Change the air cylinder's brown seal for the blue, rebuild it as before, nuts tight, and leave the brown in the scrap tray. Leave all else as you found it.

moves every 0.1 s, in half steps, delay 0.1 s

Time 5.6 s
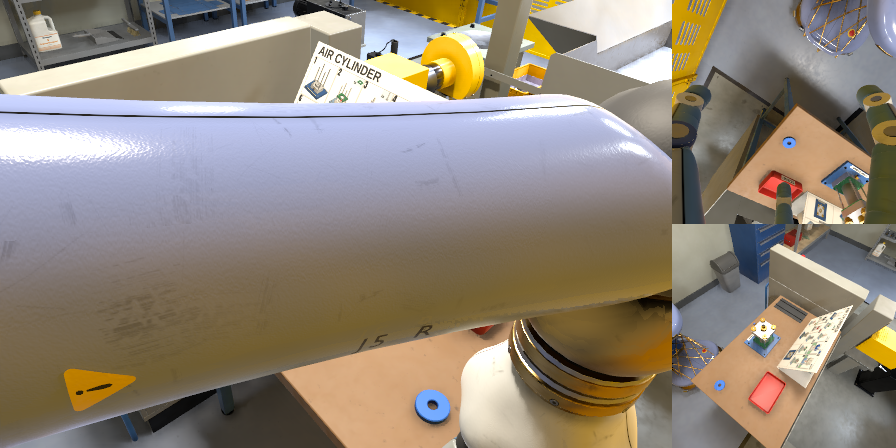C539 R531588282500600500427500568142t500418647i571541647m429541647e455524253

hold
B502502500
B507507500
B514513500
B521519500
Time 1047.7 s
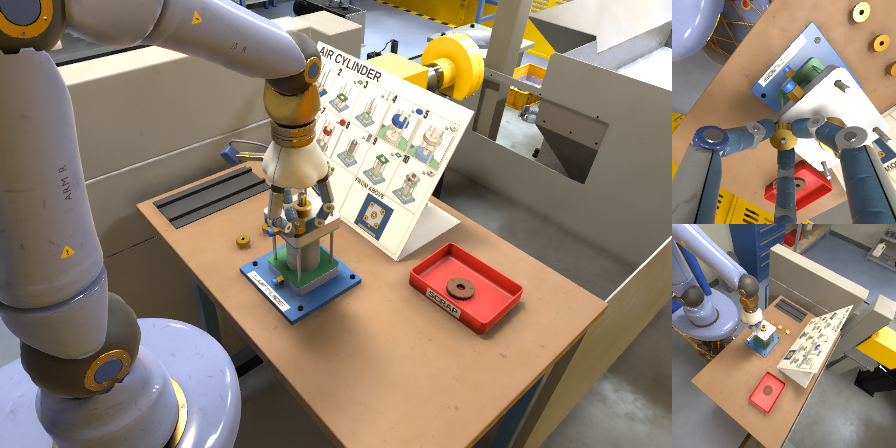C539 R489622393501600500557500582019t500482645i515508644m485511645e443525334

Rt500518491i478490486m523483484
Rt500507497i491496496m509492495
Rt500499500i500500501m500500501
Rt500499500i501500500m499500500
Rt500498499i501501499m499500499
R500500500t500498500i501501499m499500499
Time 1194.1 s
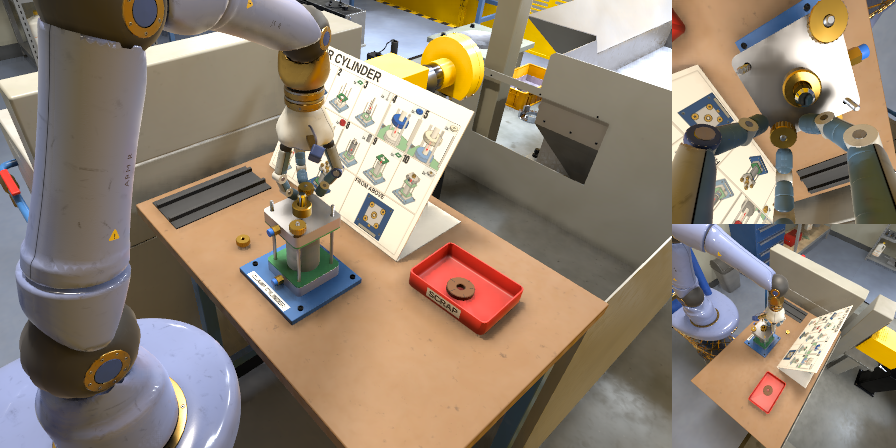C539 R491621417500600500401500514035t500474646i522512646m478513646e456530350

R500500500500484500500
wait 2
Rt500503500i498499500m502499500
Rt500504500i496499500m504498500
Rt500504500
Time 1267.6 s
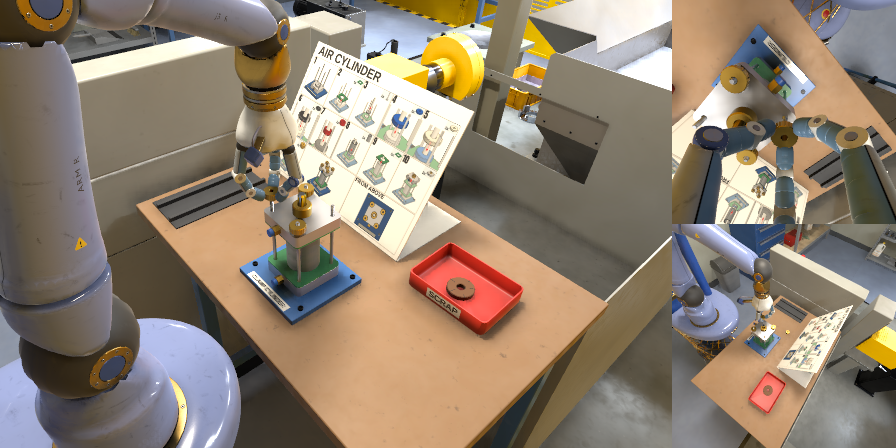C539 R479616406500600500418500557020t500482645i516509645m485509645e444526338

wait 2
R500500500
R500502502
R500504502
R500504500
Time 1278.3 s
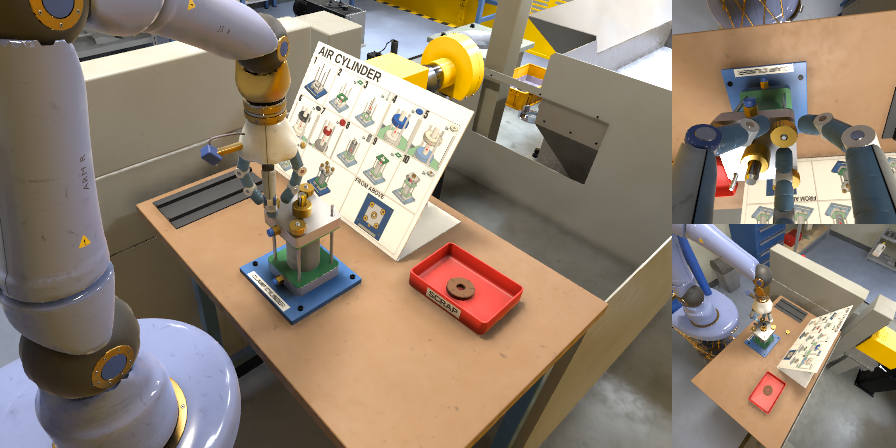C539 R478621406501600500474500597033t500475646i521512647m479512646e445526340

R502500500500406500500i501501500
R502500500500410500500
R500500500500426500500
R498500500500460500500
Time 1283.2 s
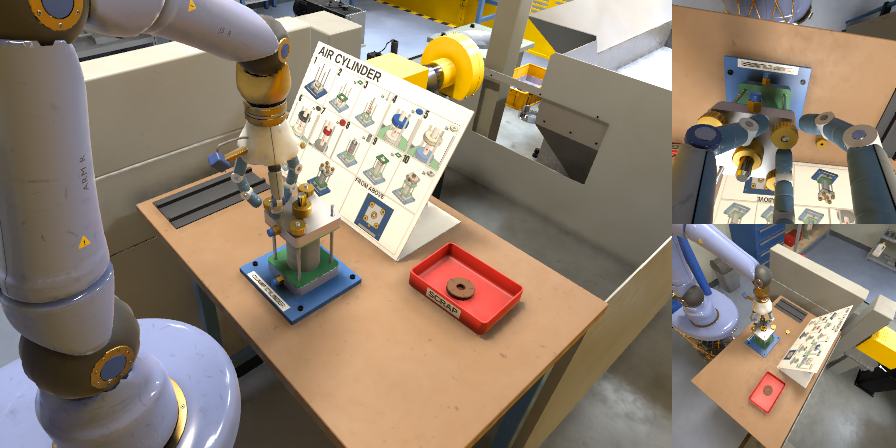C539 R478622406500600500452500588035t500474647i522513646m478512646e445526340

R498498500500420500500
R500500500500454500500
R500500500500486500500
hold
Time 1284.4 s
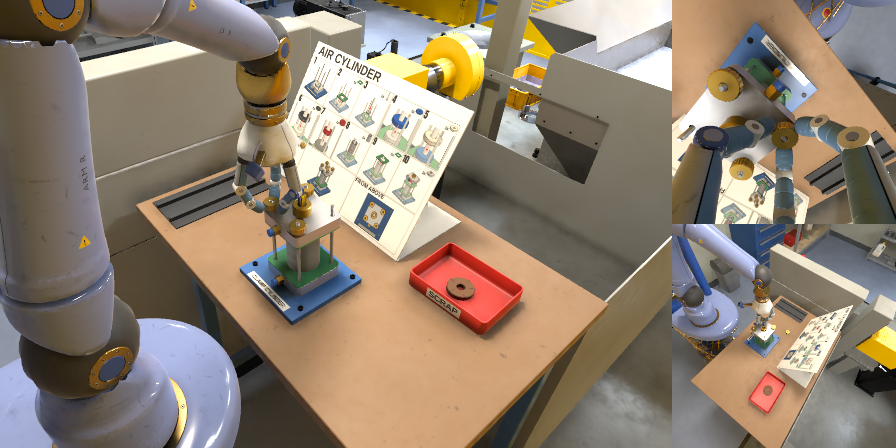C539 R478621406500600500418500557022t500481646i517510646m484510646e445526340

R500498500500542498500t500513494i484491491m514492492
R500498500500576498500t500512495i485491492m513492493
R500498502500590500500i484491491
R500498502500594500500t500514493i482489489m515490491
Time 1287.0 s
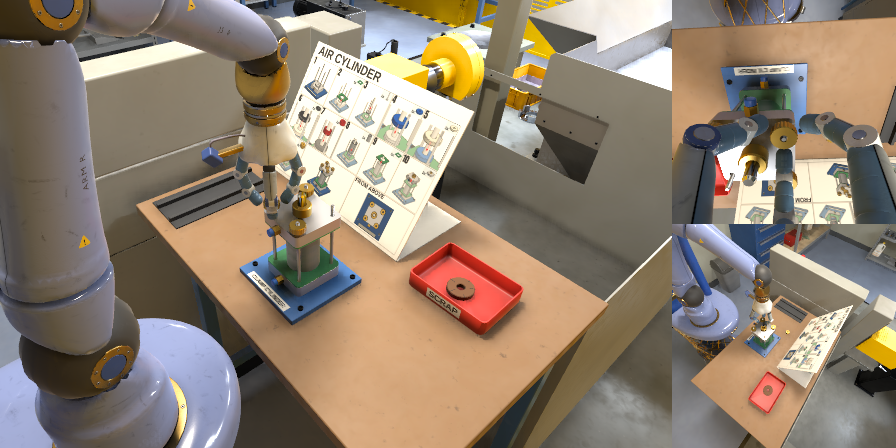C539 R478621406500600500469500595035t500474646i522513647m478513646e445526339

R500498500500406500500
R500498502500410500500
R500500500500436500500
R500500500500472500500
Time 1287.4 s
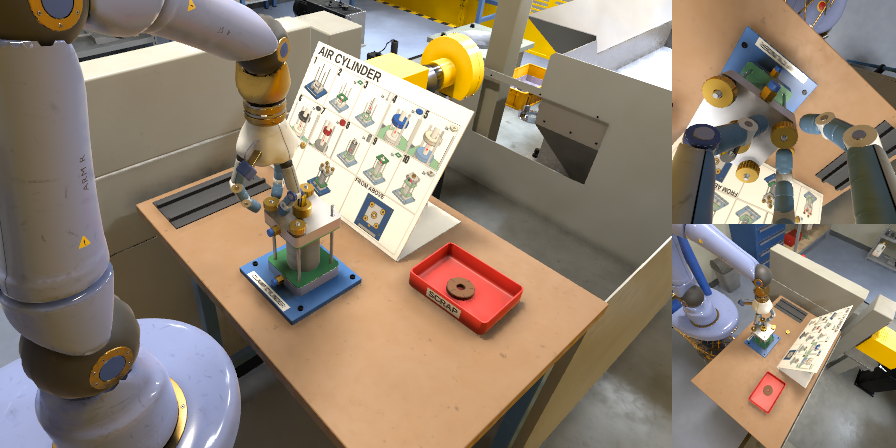C539 R478621406500600500419500559035t500474646i522513647m478513646e445526339

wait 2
Ri499499500
Rt500504500i495497500m504498500
hold
Rt500504500i496497500m504498500
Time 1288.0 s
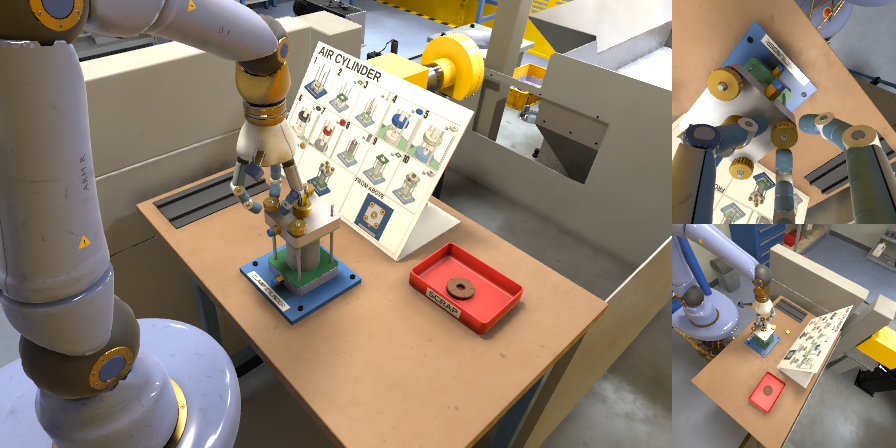C539 R478621406500600500418500557031t500476646i520511647m480512646e445526339

Rt500500501i499499499m500499500
Rt500510496i486492493m513492494
Rt500521489i473485482m526485483
Rt500527483i466481473m533481474
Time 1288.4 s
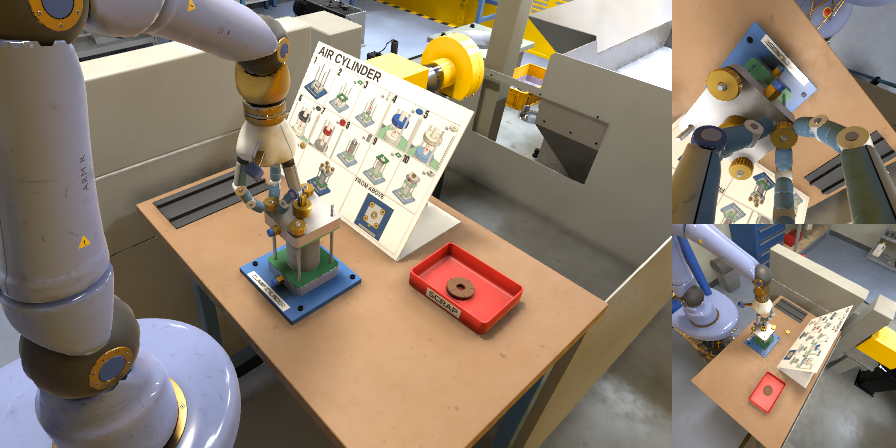C539 R478622406500600500418500557021t500481645i516509646m484509645e445526339

Rt500520489i473485481m525485482
R502498500500524500500t500514493i479488487m519488488
R502498500500560500500t500518491i475486483m523485484
R502498500500586500500t500521488i471484479m527483480
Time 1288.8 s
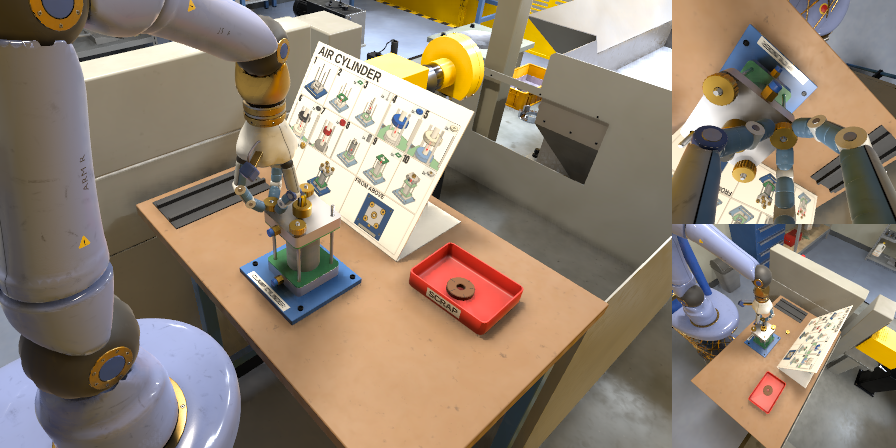C539 R478622406500600500431500573020t500482645i515508645m485510645e445526339

R502498500500594500500t500523487i469484477m528482478
R502498500500594500500m527482479
R502498500500592500500t500522488i470484478
R502498498500566500500
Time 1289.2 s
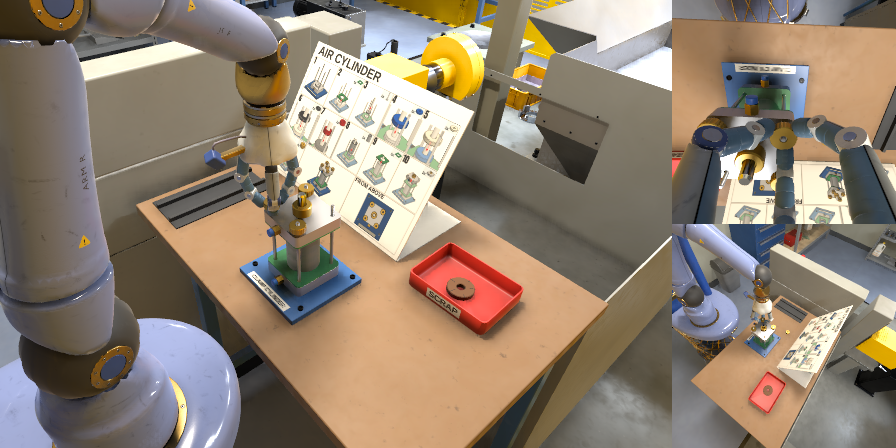C539 R478622406500600500495500600019t500482645i515508645m485510645e445526340

R502498498500530500500
hold
Rt500521488i470485479m526482480
Rt500520489i471486480m525483482
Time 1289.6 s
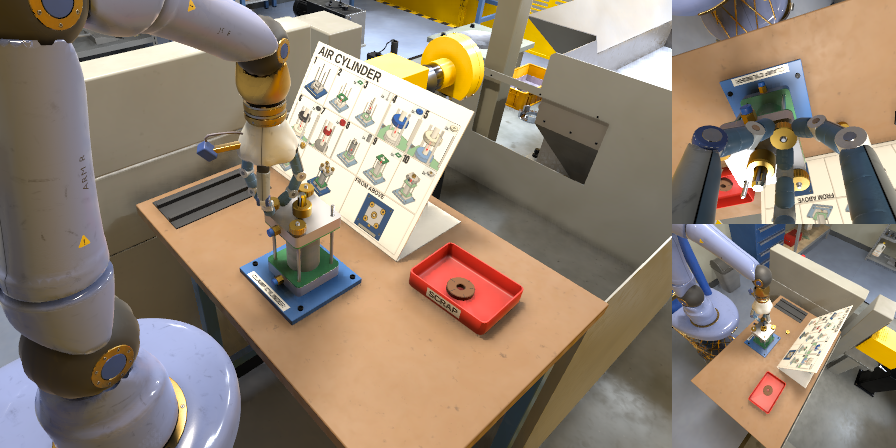C539 R478622406500600500508500600020t500482645i515508645m485510645e445526340

Rt500510495i485492492m513491492
Rt500499500i500499500m501500500
Ri501500500m499500500
Rt500499500i501501500m499501500
Rt500499500i501501500m499501500
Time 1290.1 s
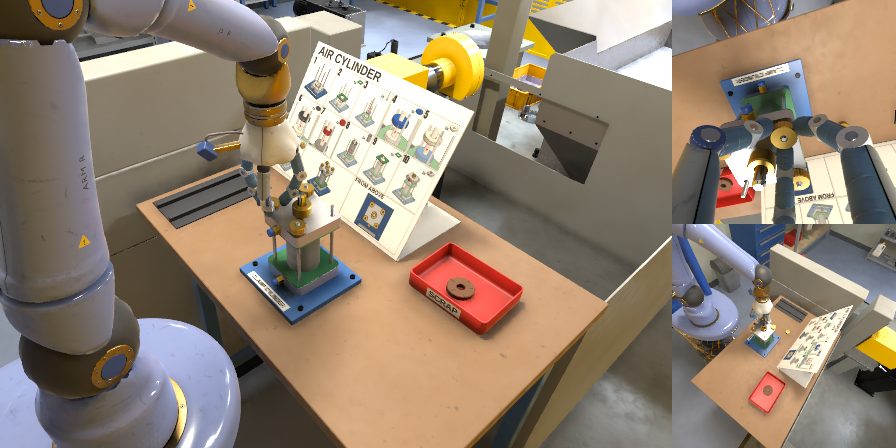C539 R478621406500600500508500600025t500479645i519510646m483511645e445526340

Rt500497500m498501500
Ri501500499
Rt500499500
Rt500501500
hold
R500498500500476500500
R500498500500440500500
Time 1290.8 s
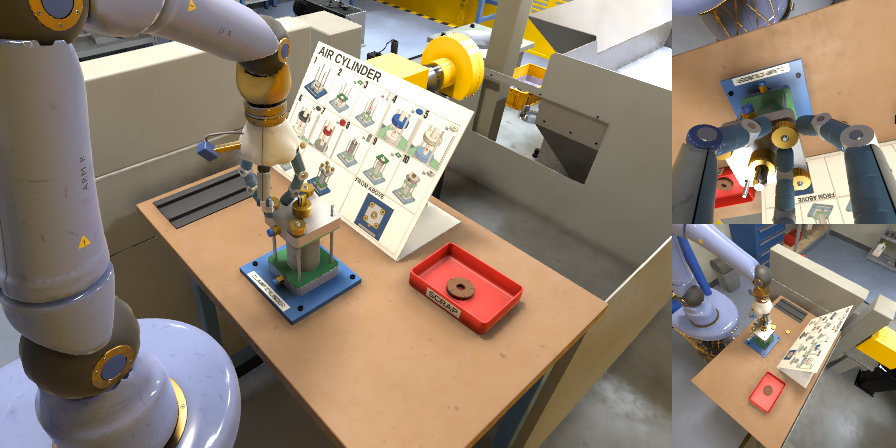C539 R478621406500600500505500600028t500478645i519510645m482512646e445526339

R500500500500416500500t500498500i502502500m498501500
R500500500500406500500i502502501
R500500500500406500500t500498501
R500500500500410500500t500498501i501501501m498500501
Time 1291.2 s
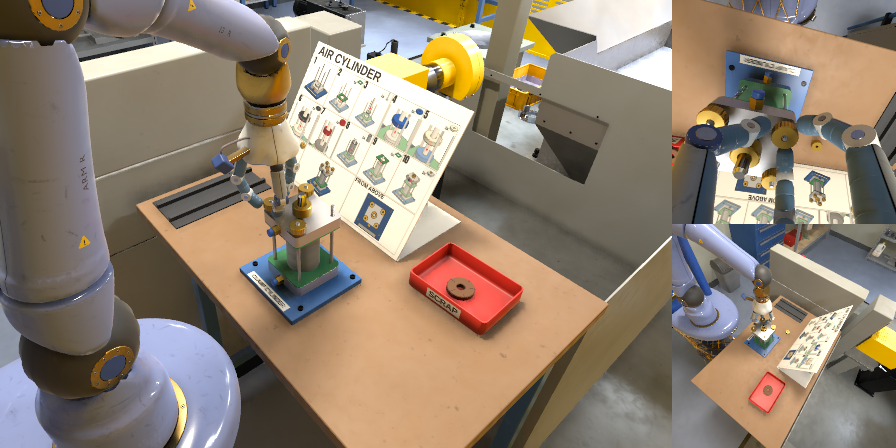C539 R478621406500600500445500583031t500476645i521512646m480513646e445526339

R500500500500434500500i501501500m498500501
R500500500500472500500i501501500
Rt500499500
R500498500500500500500
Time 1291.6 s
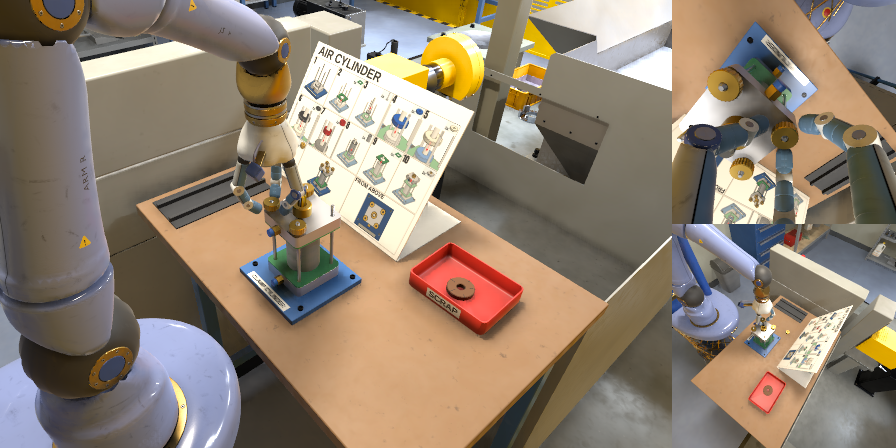C539 R478621406500600500417500556034t500475646i522513646m479513646e445526340

Rm499500500
Rm500499500
Rt500504500i496498500m504498500
hold
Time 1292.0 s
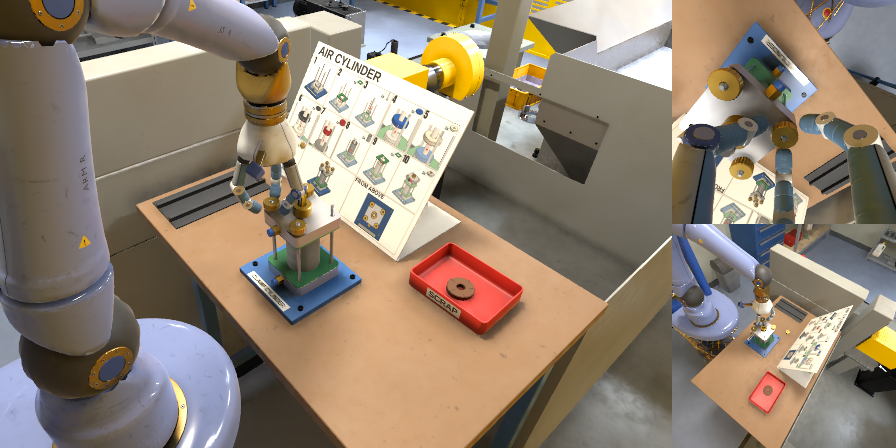C539 R478621406500600500417500556033t500475646i522512646m479512647e445526339

Rt500504500m504498500
Rt500499500i499500500m501500500
Rt500510496i487492494m514492493
Rt500502500i498499500m501499500
Rt500509497i488493494m512493494
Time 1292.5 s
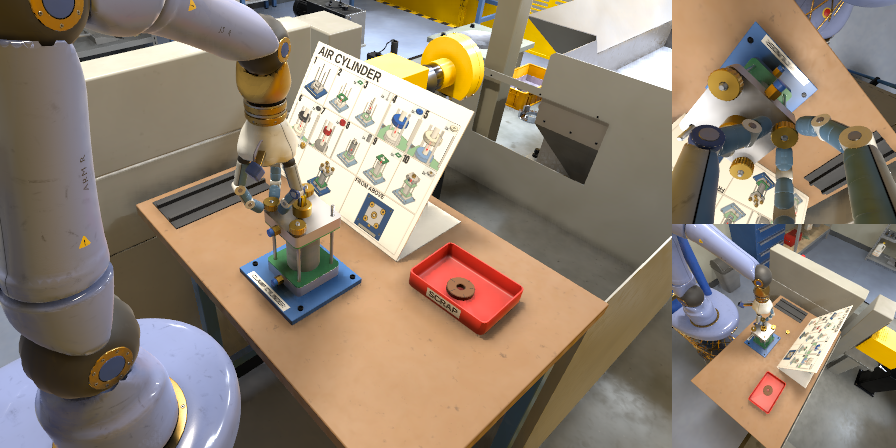C539 R478621406500600500417500556022t500481645i517510646m484509646e445526339

Rt500519490i473485482m526485482
Rt500527483i465480471m535480471
Rt500523485i468482475m532482475
R500500500500524500500t500521488i470485478m530484478
R500498500500562500500i470485479m529485479
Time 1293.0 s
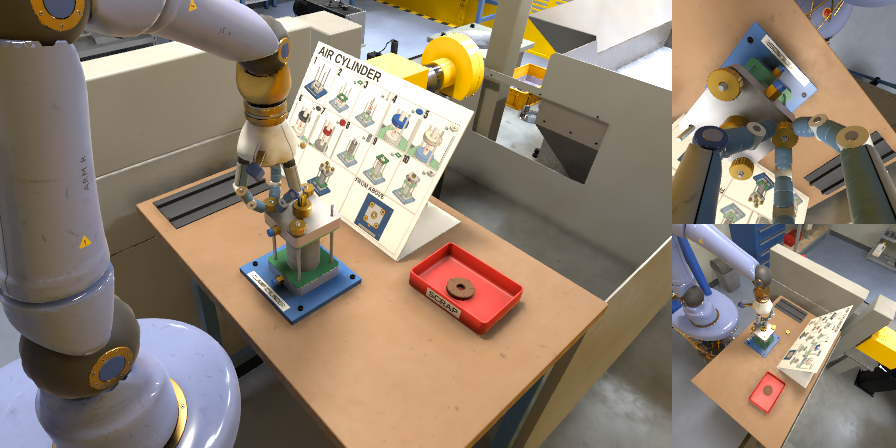C539 R478622406500600500422500562019t500483644i517508645m485508645e445526340

R500498500500586500500t500520489
R500498500500594500500
R500500500500592500500
R500500500500590500500
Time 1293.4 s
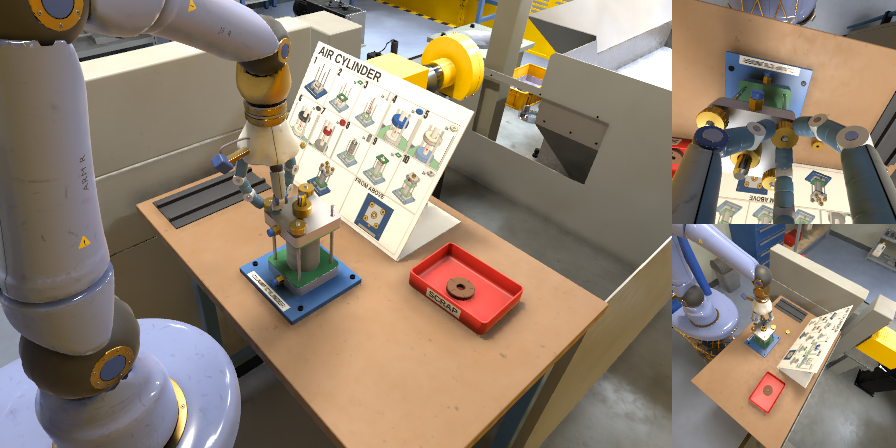C539 R478622406500600500478500598019t500483644i517508645m485509645e445526340

R500500500500566500500i470487480
R500500500500528500500
hold
hold
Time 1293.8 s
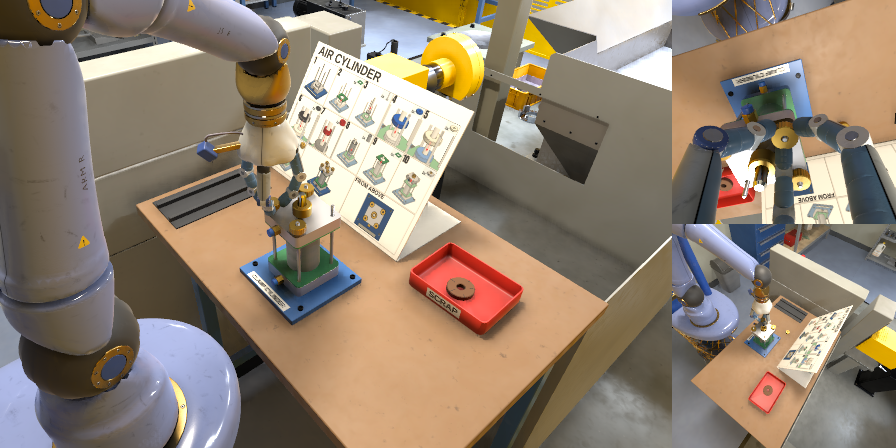C539 R478622406500600500508500600019t500483644i517509645m485508645e445526339

Rt500514493i478490487m521489487
Rt500504498i493497497m507497497
Rt500499500i501500500m500501500
Rt500499500i501501500m499501500
Rt500499500i501501500m499501500
Rt500498500i501501500m499501500
Rt500498500i502501500m498501500
hold
Rt500499500m497502500
Rt500497501i501501501
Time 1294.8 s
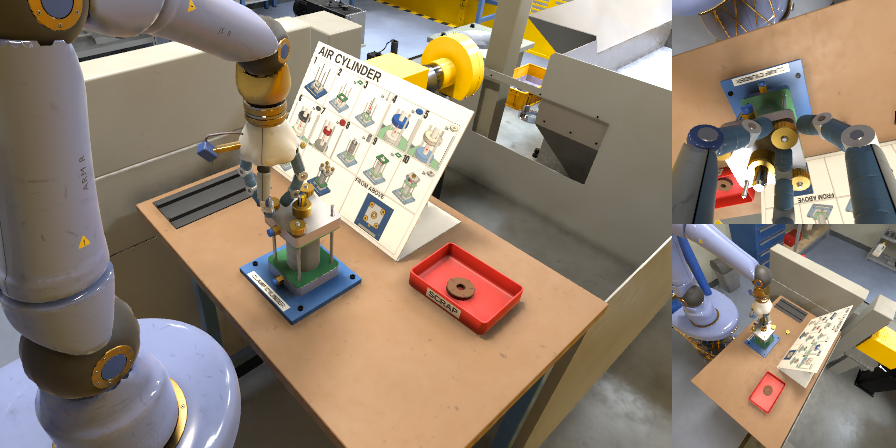C539 R478622406500600500508500600029t500478645i521511646m481511646e445526339

R500498500500492500500t500497501i502502500m497502500
R500498500500458500500t500497501i501502500
R500500500500424500500t500498501i501501500m498501501
R500500500500410500500
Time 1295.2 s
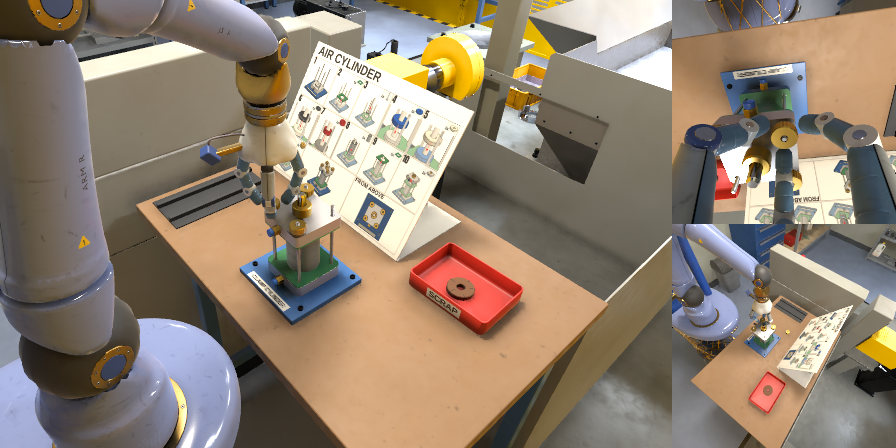C539 R478621406500600500477500597034t500475646i522513646m478513646e445526339

R500500500500408500500
R500500500500408500500
R500500500500418500500
R500500500500452498500
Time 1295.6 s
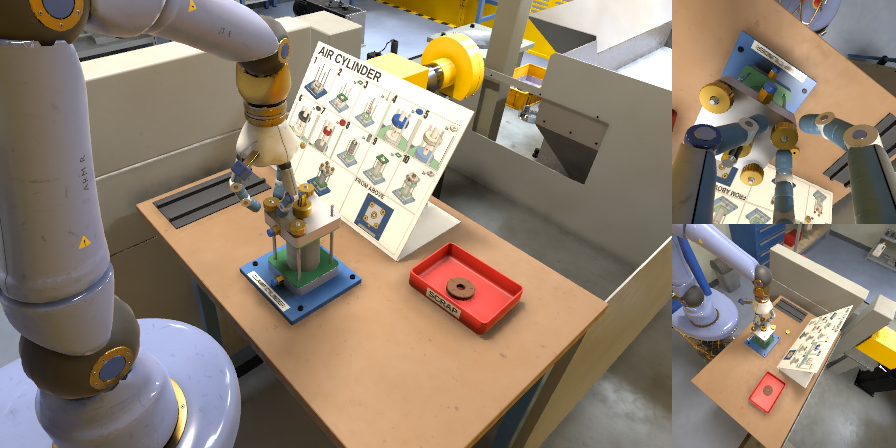C539 R478622406500600500421500562036t500474647i522512646m477513647e445526339

hold
hold
Rt500501500m501500500
Rt500505500i496498501m505497500
Rt500505500
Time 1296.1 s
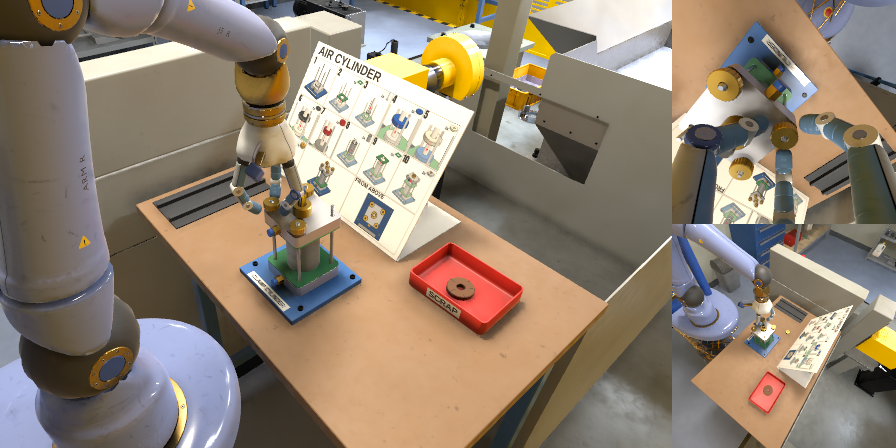C539 R478622406501600500417500556033t500476647i522512647m478513647e445526339

Rt500505500i496498500m505497500
Rt500505498i493496497m506496497
Rt500515493i482489490m518490490
Rt500515493i482489490m518490490
R500498500500524500500t500515493i482489490m518490490
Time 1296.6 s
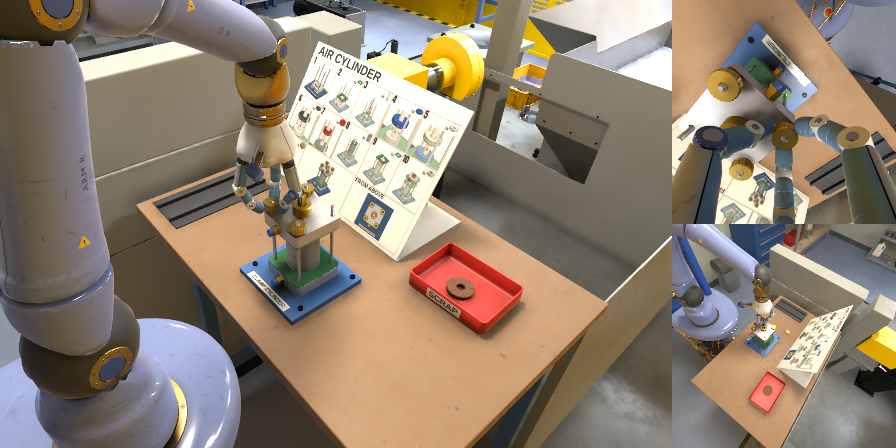C539 R478622406501600500417500556021t500482646i516509646m484509645e445526339

R500498500500562500500t500516492i480488488m519489489
R498498500500586500500i480489488m518489489
R498498500500594500500t500515493i480489489m517489490
R500498500500592500500i481490489
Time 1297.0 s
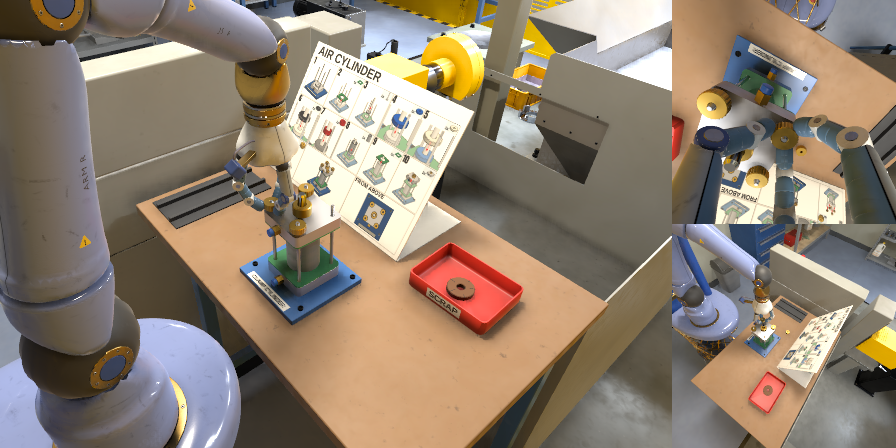C539 R478622406501600500454501589020t500482646i516509646m485509645e445526340

R500498500500590500500
R500498500502566500500t500514493i483489490m516490491
R500498500502528500500m516491491
R500498500500506500500
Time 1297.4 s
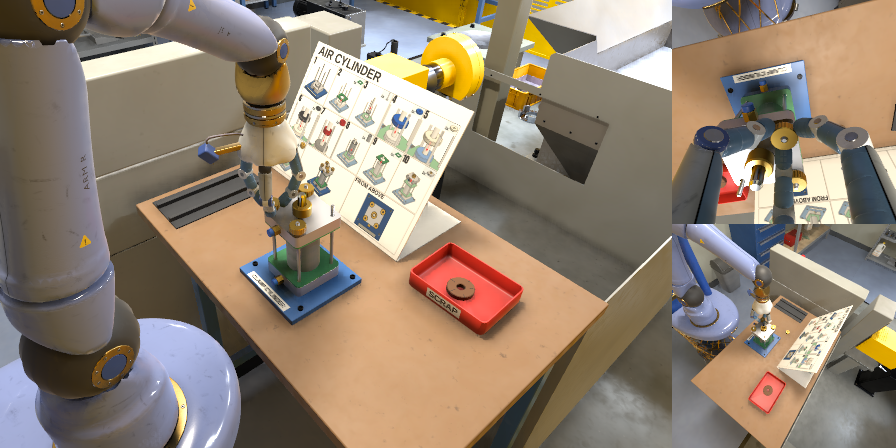C539 R478622406500600500507500600020t500482646i516509646m484508645e445526340

hold
Rt500513494i484490491m515491492
Rt500506497i492495496m507496496
Rt500499500i500500501m500500501
Ri501500500m499501500
Rt500499500i501501500m499501500
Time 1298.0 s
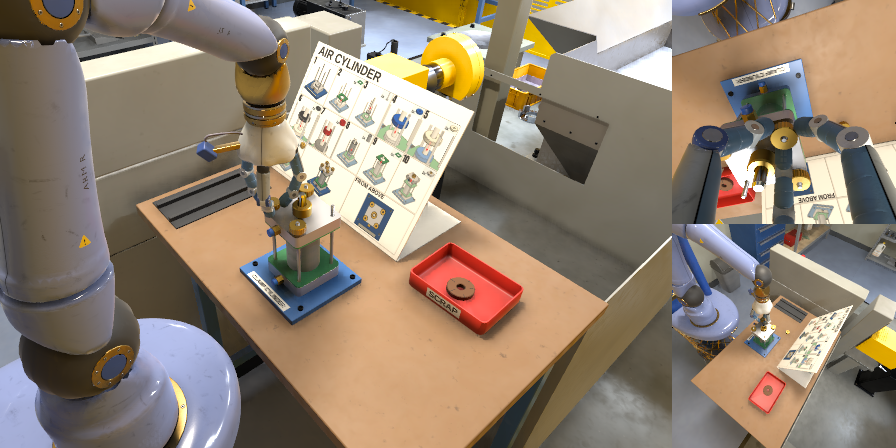C539 R478622406500600500508500600025t500479646i518510646m483510646e445526340

Rt500499499i502501499m499501499
Rt500497499i503502499m498501499
Rt500496500m497502500
hold
Ri502501501m497502501
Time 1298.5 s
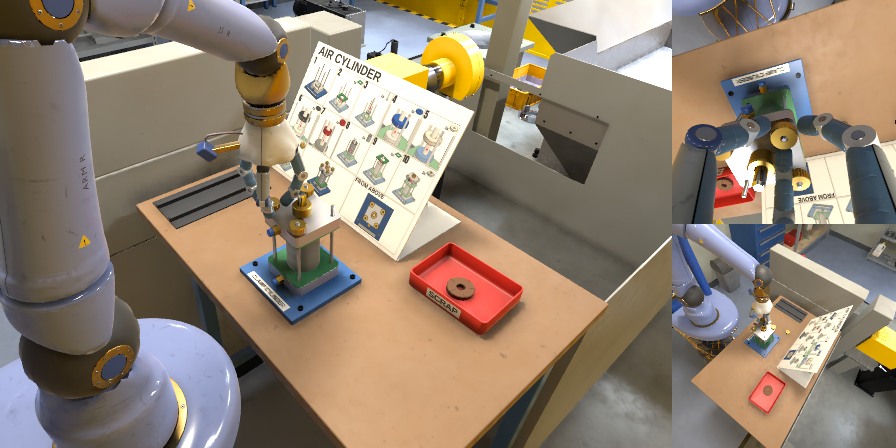C539 R478622406500600500508500600032t500475646i521512646m480511646e445526340

hold
R500498500500476500500t500499501
R500498500500438500500
R500500500500414500500m499501500
R500500500500408500500
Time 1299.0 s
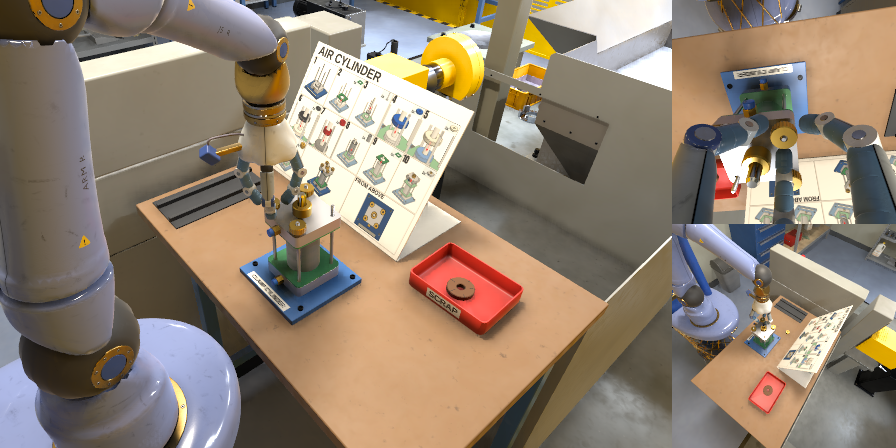C539 R478621406500600500477500597035t500474647i522513646m478512646e445526339

R500500500500408500500
R500500500500410500500
R502500500500434500500
R502498498500472500500
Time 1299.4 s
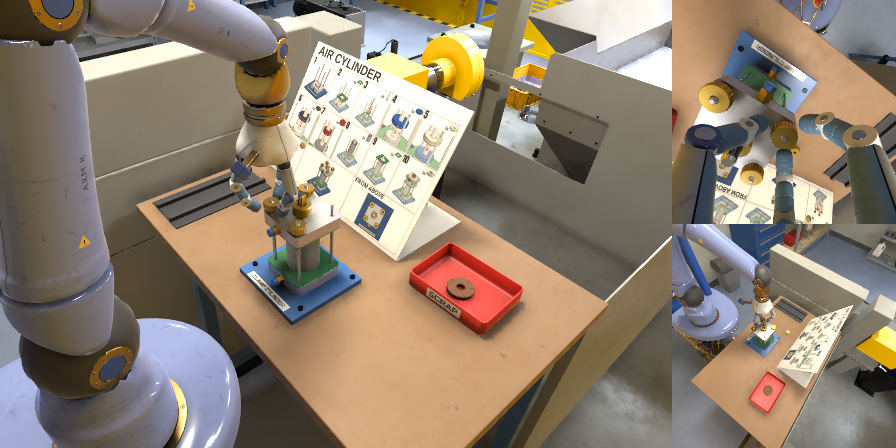C539 R478622406500600500421500562035t500474647i522513646m478513646e445526339

R500498498500494500500
hold
Rt500501500
Rt500506500i496498500m503498500
R500500500
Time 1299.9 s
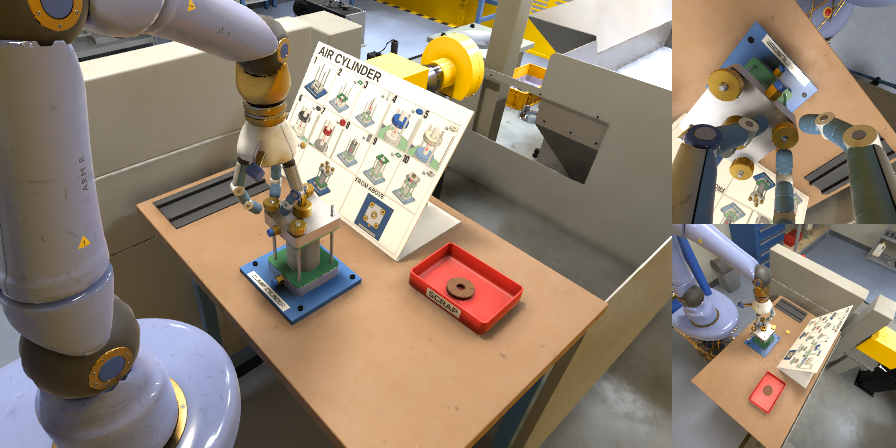C539 R478621406500600500417500556035t500475647i522512646m478513646e445526339

Rt500505500i496498500m503498500
Ri497498500m504498500
Rt500504499i496498499m503498499
Rt500511495i487492493m512493494
hold
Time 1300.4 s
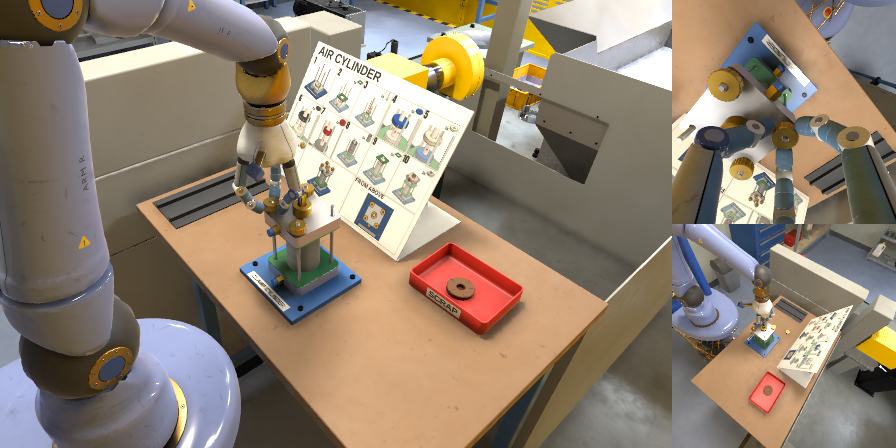C539 R478622406500600500417500556022t500482646i516510646m483510645e445526339

Ri489493494
R500498500500524500500i490494495m509494496
R500498502500562500500t500508496m509495496
R500500502500586500500i490495495
R502500500500594500500i489495495m508494496
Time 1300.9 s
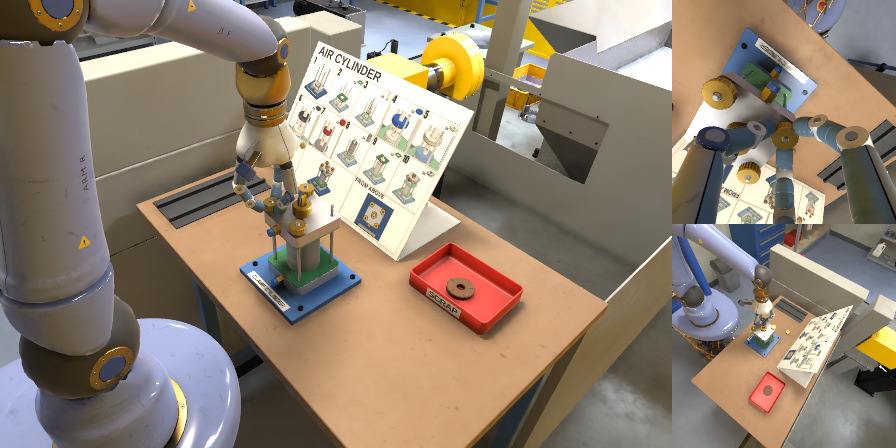C539 R478622406500600500438500579021t500482646i517509646m484510645e445526340

R500500500500594500500t500511495i486494493m510493494
R500500500500590500500t500513494i483493491m513491493
R500498500500564500500t500514493i481492490m515490491
R500498502500528500500
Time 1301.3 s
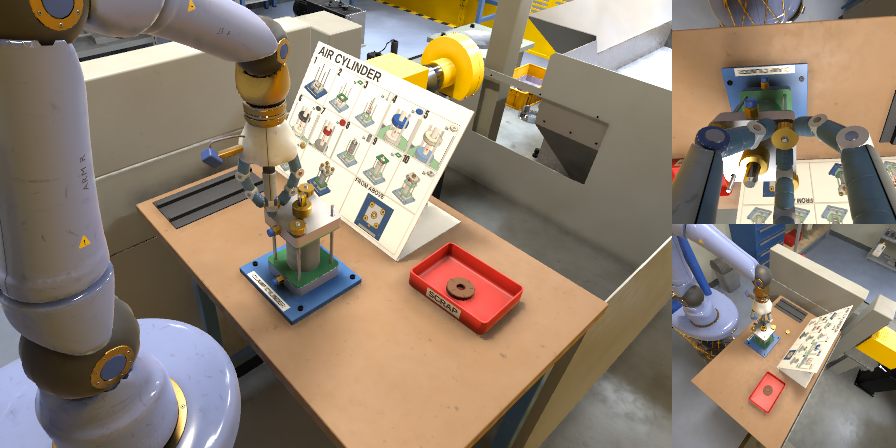C539 R478622406500600500501500600021t500482646i517509646m484510645e445526340

Rt500512494i484493492m512492493
Rt500510495i486495493m510493494
Rt500511495i485494493m512492494
Rt500506498i493497497m506496498
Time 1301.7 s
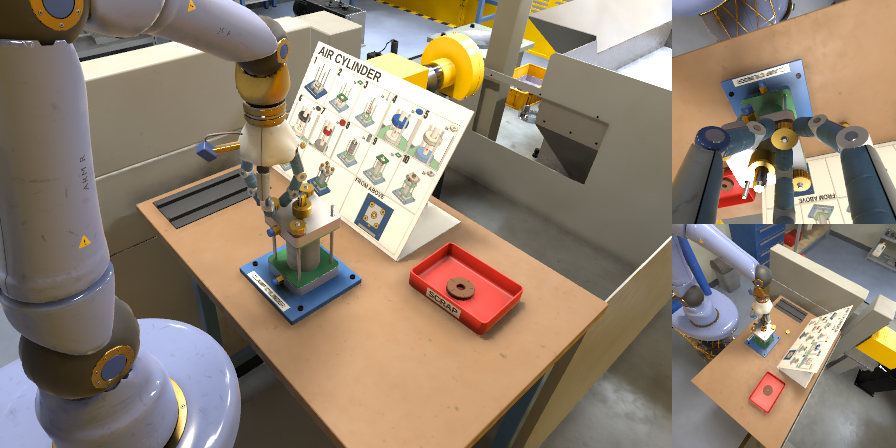C539 R478622406500600499508501600021t500482646i516509646m484509645e445526340

Rt500501500i500499500m501500500
Rt500499500i501500500m499501500
Rt500499500i501501500
Rt500499499i501501499m498501499
Rt500497499i502502499m497502499
Rt500497499i503502500m497502500
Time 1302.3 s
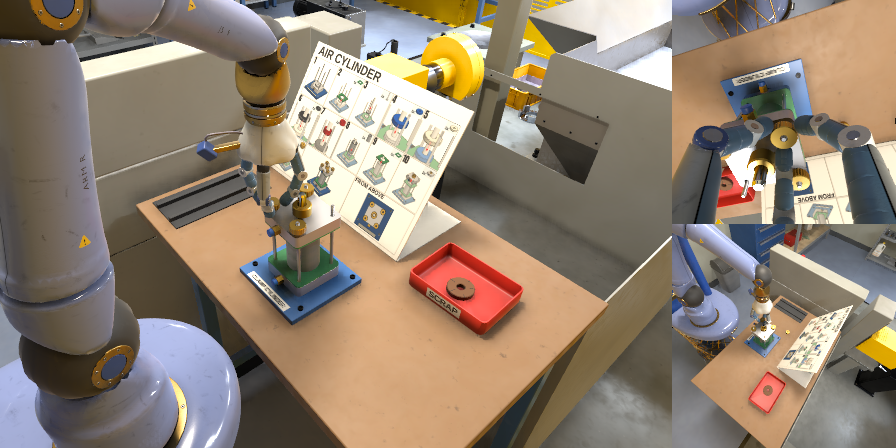C539 R478622406500600500508500600026t500479646i519509646m482511645e445526340

Rm499501500
Rt500497500i502502501m499501501
Rt500498501
R500500498500476500500m498501502
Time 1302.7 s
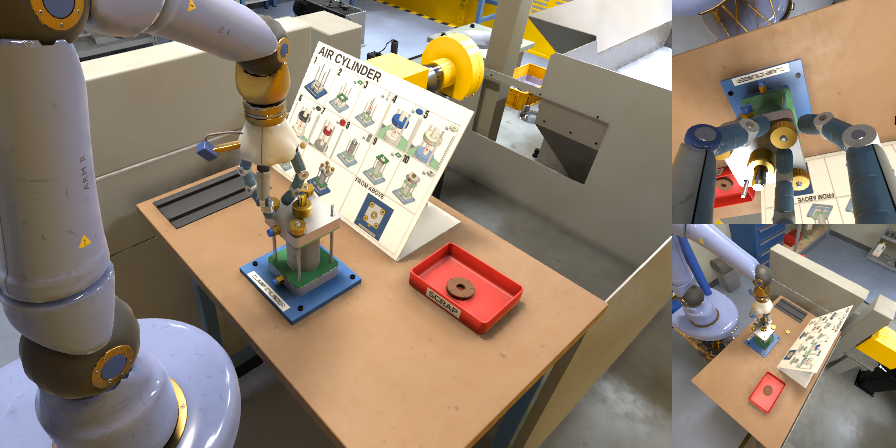C539 R478622406500600500508500600033t500475646i522512646m479512646e445526340

R500500498500440500500m499500501
R500500500500416500500i501501500
R500500500500406500500t500499500
R500500500500406500500
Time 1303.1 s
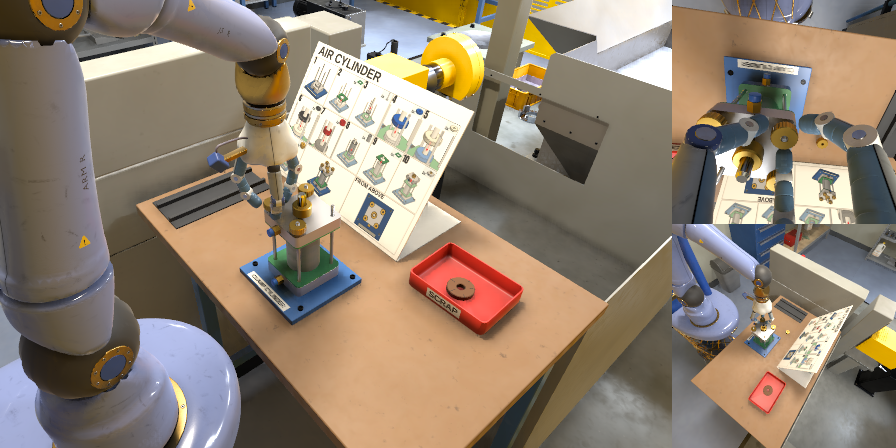C539 R478622406500600500452500588035t500474647i522513646m478513647e445526339

R500500500500410500500
R500500500500436500500
R500500498500472500500
hold
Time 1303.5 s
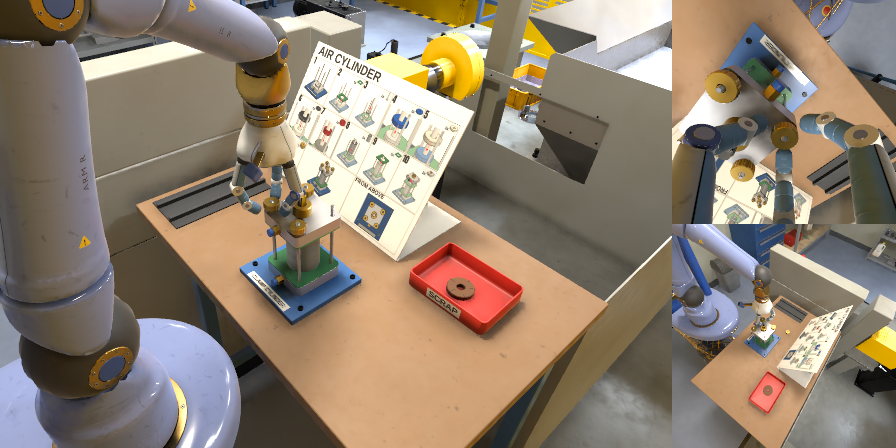C539 R478622406500600500418500557036t500474647i523513646m478513647e445526339

hold
Rt500501500
Rt500505500i496498500m504497500
hold
Rt500505500m505498500
